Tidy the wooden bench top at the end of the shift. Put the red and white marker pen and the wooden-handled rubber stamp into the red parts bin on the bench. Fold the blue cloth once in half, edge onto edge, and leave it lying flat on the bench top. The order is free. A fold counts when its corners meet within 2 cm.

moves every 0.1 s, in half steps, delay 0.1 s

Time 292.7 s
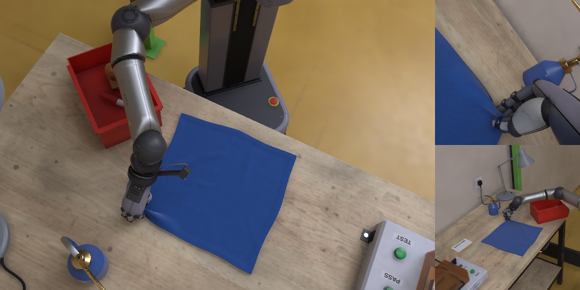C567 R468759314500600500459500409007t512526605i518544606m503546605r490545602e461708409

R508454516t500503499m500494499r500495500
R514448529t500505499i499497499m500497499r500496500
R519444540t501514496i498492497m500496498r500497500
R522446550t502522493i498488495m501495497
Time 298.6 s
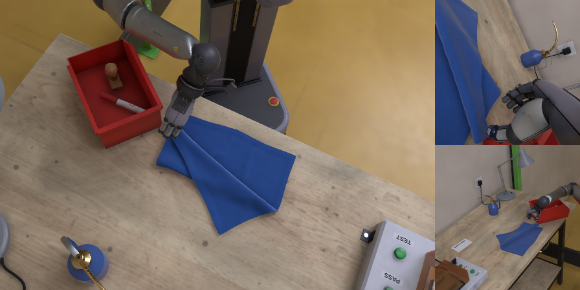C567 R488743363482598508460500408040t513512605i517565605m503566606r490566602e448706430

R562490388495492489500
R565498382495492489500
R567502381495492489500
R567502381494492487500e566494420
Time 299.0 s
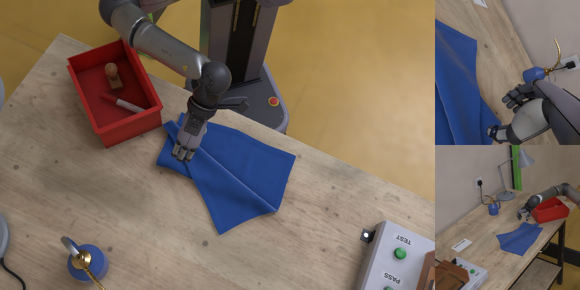C567 R497740345487599506464501407040t513512605i517565605m503566606r490566602e456704416

R567502381494492487500e572500423
R565502382494492487500
R564504385494492487500
R559502396493492490500
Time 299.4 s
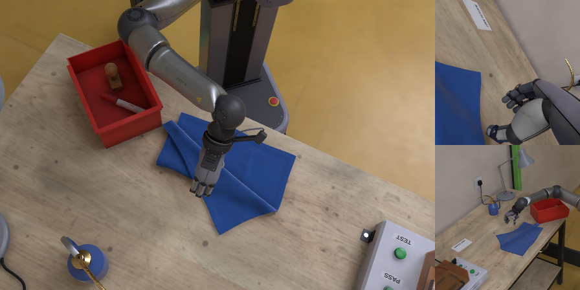C567 R509741325494600503468501405040t513512605i517565605m503566606r490566602e468703402

R548502415494494492500
R532500442495496494500
R517500470
R506500488497498499500
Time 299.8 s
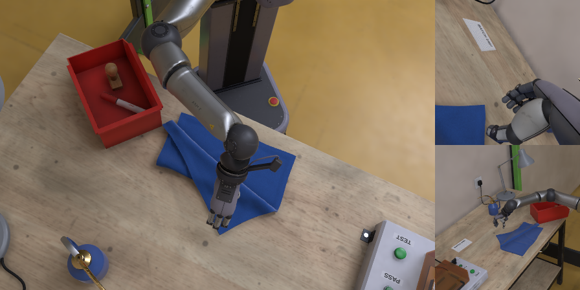C567 R517741309499600501472501404040t513512605i517565605m503566606r490566602e480702393

hold
hold
hold
R501522502500502500500
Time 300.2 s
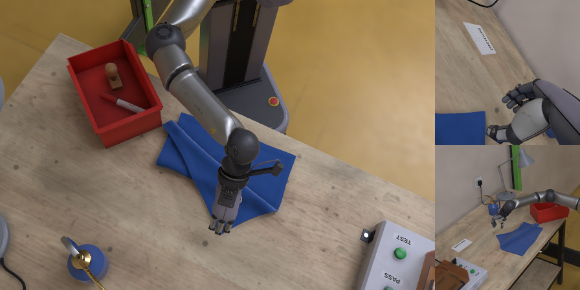C567 R518741307500600500472500404040t513512605i517565605m503566606r490566602e482702393

R499546503500504500500
R499566503500506500500e499530498
R499568503
R502556504500504500500
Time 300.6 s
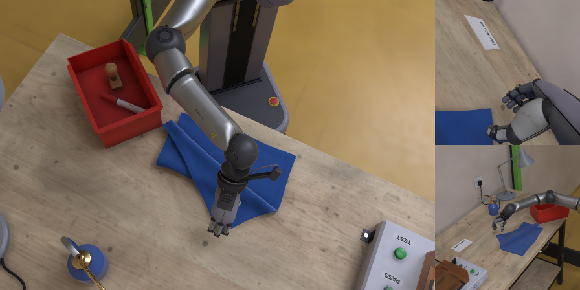C567 R518749307500600500470500405040t513512605i517565605m503566606r490566602e482704393

R502540504
R502530504
R501526502
R501524502
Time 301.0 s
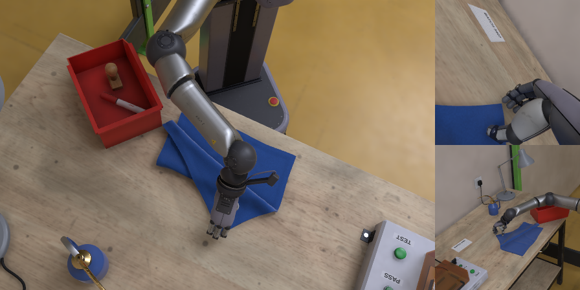C567 R518757307500600500469500405040t513512605i517565605m503566606r490566602e482708392

R501522502
R501514502
hold
Rt500501500
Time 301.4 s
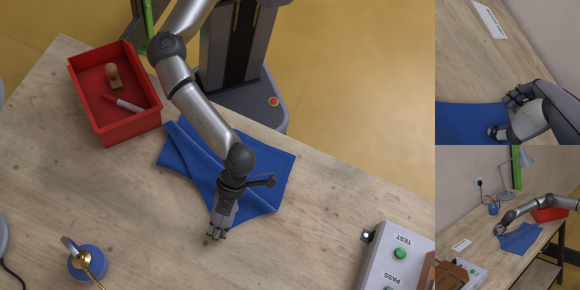C567 R518760307500600500469500405040t513513604i517565605m503566606r490566602e482709392

hold
R501504502
Rm500500499
Rt500505500i500495500m500494500r500495500
Rm500495500
Ri500495500m500495500r500495500
Rt500505500i500495500m500495500r500495500
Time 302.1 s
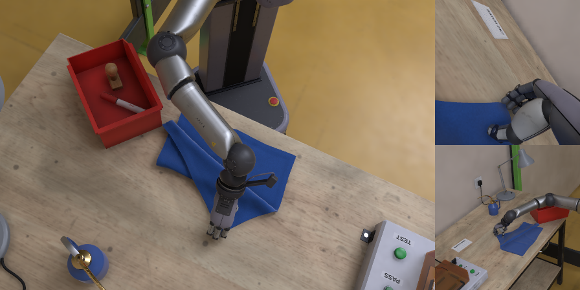C567 R518760307500600500469500405035t512514605i517562605m503562605r490563602e482709392

Ri500495500m500495500r500495500
Rt500505500i500495500m500495500r500495500
Rt500506500i500495500m500495500r500495500
Ri500495500m500495500r500495500
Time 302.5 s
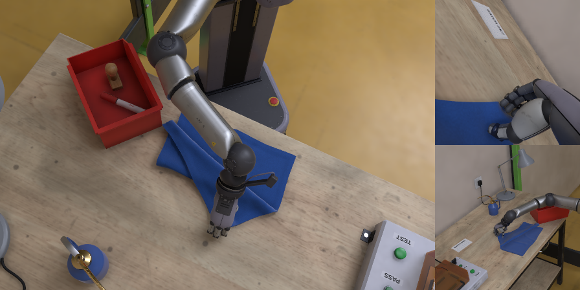C567 R518760308500600500469500405028t512516605i517556605m503556605r490557602e482709392

Rt501507500i500495500m500495500r500495500
Rt501507500i500495500m500495500r500495500
Rt501508500i500495500m500495500r500495500
Rt501508499i500494500m500495500r500495500
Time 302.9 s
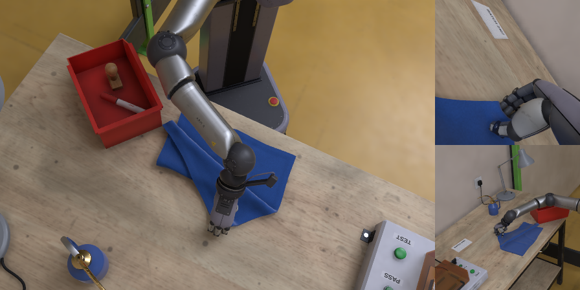C567 R518760308500600500469500405018t512520605i517550605m503550605r490551602e482709392

Rt501509499i500494500m500495500r500495500
Rt500508500i500494500m500494500r500495500
Rt500507500i500494499m500494500r500494500
Rt500502499i500494498m500494499r500494500
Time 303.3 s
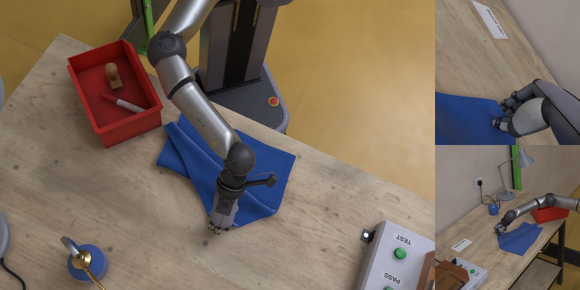C567 R518760307500600500469500405006t512526605i517544606m503544606r490545602e482709392

R500498500t501509497m500497498r500495500
R504484503t502518494i499491496m500495497
R505468506t503526491i498487494m501494496
R510456511t503526490i498486494
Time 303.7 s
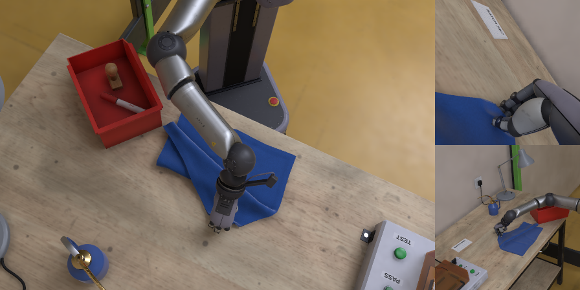C567 R518759307500600500469500405002t512527605i518542605m503542605r490539603e482708392

R517452521m501493496
R527450529t502525490
R533450537
R536452538e495490503
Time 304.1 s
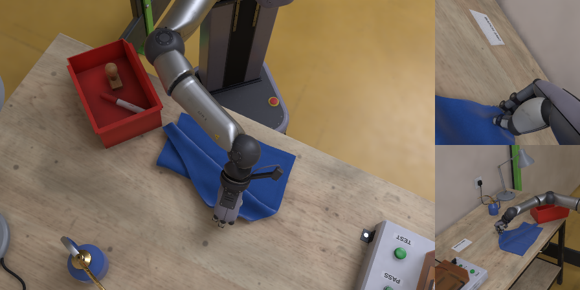C567 R520752310500600500469500405001t513528605i519541605m503542606r490538603e481705393

R529462533m501492496
R518476520
hold
hold
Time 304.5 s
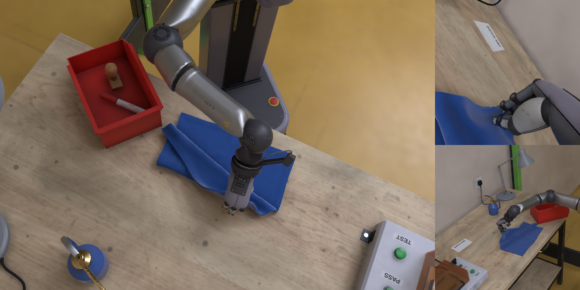C567 R525745315500600500469500405001t513528605i519541605m503542606r490538603e480704393

hold
R502498504
R503496505498502501500
R516490519494510505500
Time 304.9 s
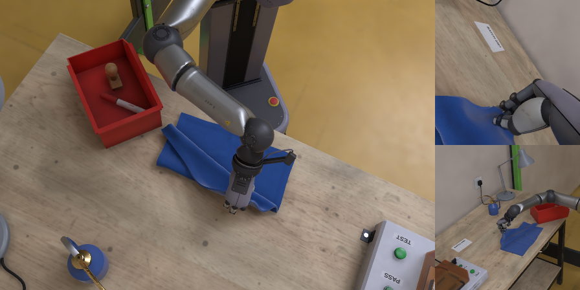C567 R525745315500600500469500405001t513528605i519541605m504542606r490538603e480704393

R532480534487522511500
R545474547482532513500
R553474554478536515500
R554482556477538518500
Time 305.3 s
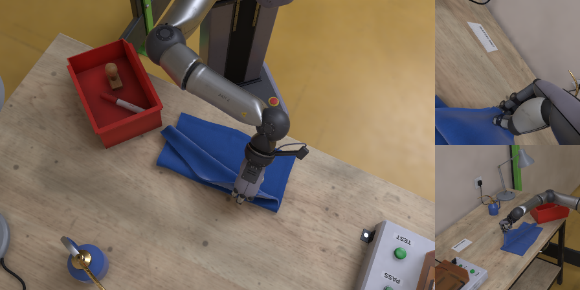C567 R530742321494600493457491410001t512528605i519541605m504542606r490538603e482702392

R554492556477538518500
R554504556477538518500e567486477
R554514556479538517500e578478478
R554520556477538518500e588476480
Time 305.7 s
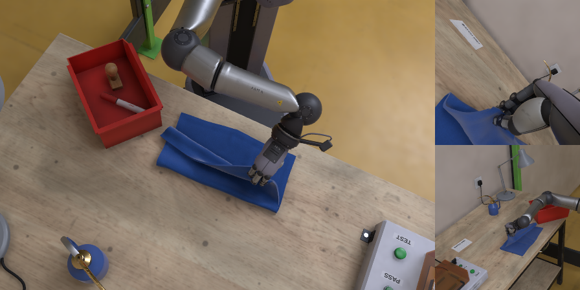C567 R539741330482597483440475424001t512529605i519541605m504542606r490538603e491701389

R552526557479538517500e594478484
R549530552480532514500e592480489
R544532545484526512500e584482495
R537534540490516507500t504525490e572484498
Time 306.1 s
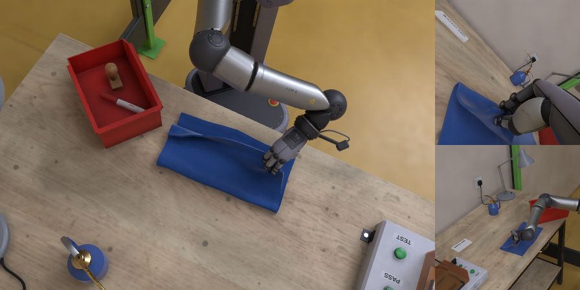C567 R547746338469592476429461441001t511529605i519541605m504543606r490538603e506697386

R531536536e558486501
R526538532498504501500e546490502
R525540528e539494503
R518530520
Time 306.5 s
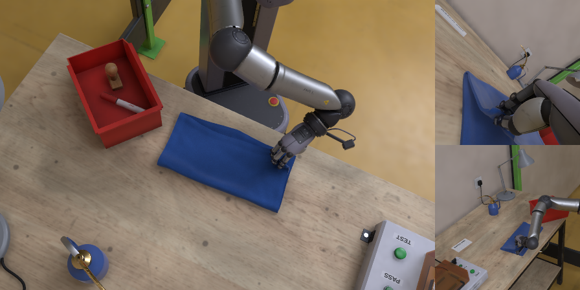C567 R552753344466591475427457447001t511529605i519541605m504543606r490538603e516694386

hold
hold
hold
hold
R507498510
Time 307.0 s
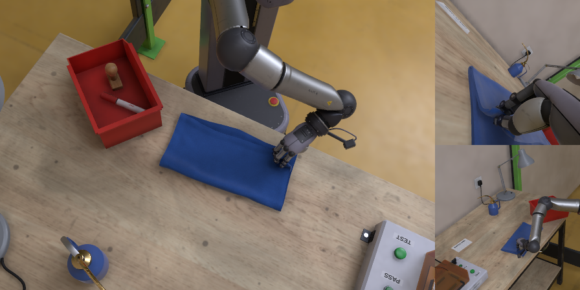C567 R554756346465591475427458447001t511529605i519541605m504543606r490538603e520694386

R512498516e512492503
R512498516e512492503
Re508492503
hold
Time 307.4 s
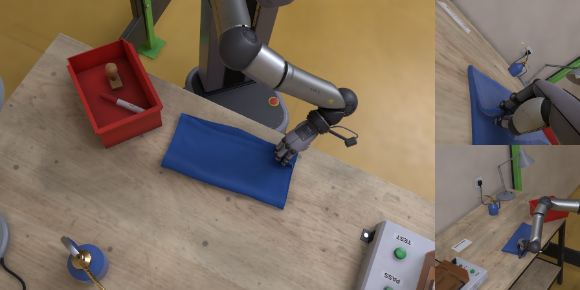C567 R555756347466591475427458447001t511529605i519541605m504543606r490538603e521694386

hold
hold
Rt504522492i497490496m500494497r500502500
Rt502506497i499505501m500506499r499512501
Rt502489500i499520501m500518500r499523501
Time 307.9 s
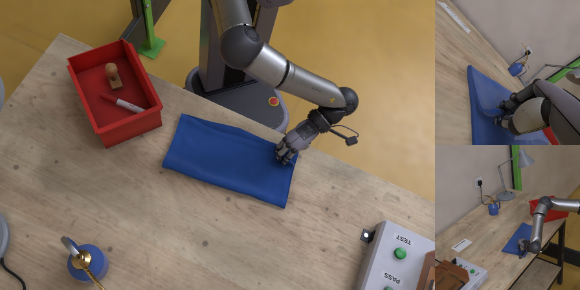C567 R555756348466591475427458447001t511529605i519541605m503543606r489539603e522693386

Rt502482500i500525500m500522500r499525500
Rt502480500i499523498m500516499r501517499
Rt500489500i499512498m500510499r501509498
Ri500504499r501504499
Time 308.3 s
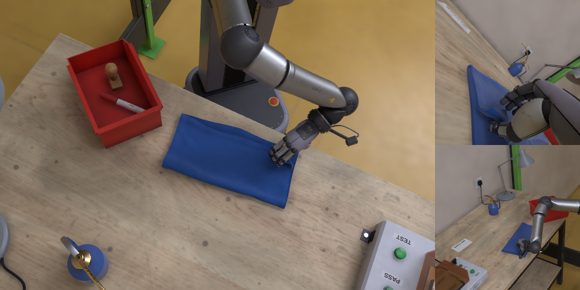C567 R555756348466591475427458447036t513515605i518564606m503563606r489564603e522693386

hold
hold
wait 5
R508498507
R521496516e525488506
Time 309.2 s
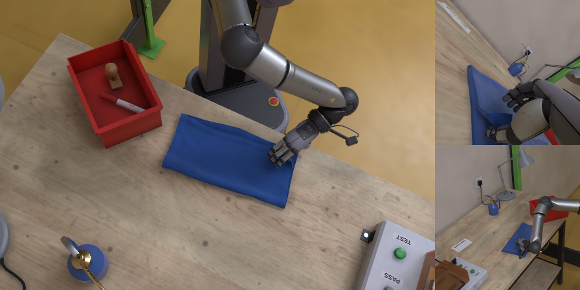C567 R555756348466591475427458447045t513510605i518568605m503568605r490568602e522693386

R534490526e538478510
R539482530e545466516
R533466526e538454519
R522442518e528434526
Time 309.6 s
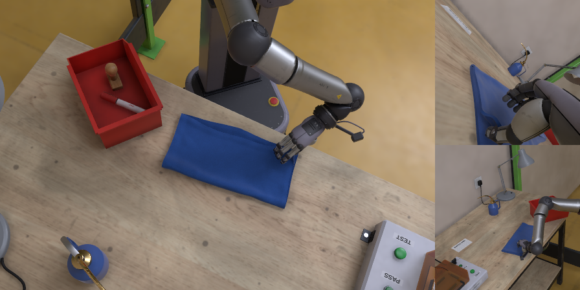C567 R560754351466591475427458447045t513510605i518568605m503568605r490568602e527690388

R510420511e516418534
R503406510e507408541
R494402516505500493500e489404545
R490404525514500482500e466402550
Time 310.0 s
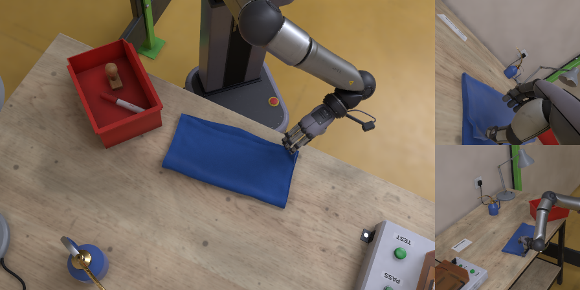C567 R562743353466591475427458447045t513510605i518568605m503568605r490568602e531678393

R486412531518500473500e448410549
R483422535522500472500e443422547
R487442528517500476500e454444538
R493466519
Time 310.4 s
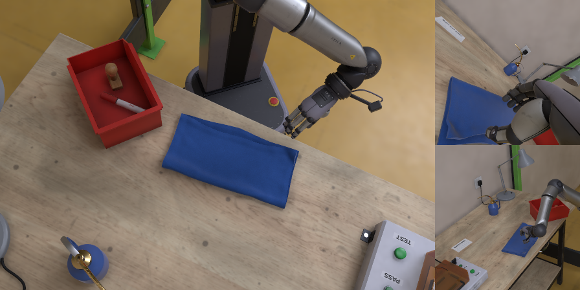C567 R560728357477596483422472444045t513511605i518568605m503568605r490568602e524662401

hold
hold
hold
hold
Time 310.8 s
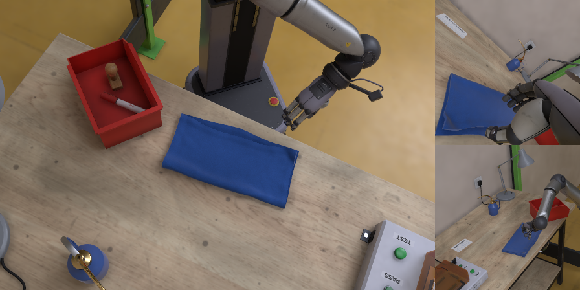C567 R560724360483598488421479442045t513510605i518568605m503568605r490568602e520658404

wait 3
R498500501
hold
hold
R501498502
